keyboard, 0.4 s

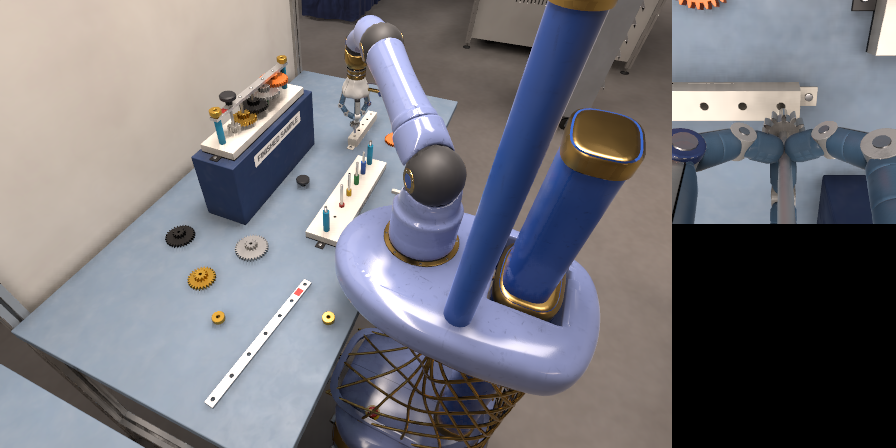R 60 723 1200, 0 100 0, -81 0 -58, 3, tips 0 -9 132, 9 5 132, -8 4 132. Base. Camera 822, 0 71 70, 100 0 0

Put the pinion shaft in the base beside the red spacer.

> a28 r24 s73 x3
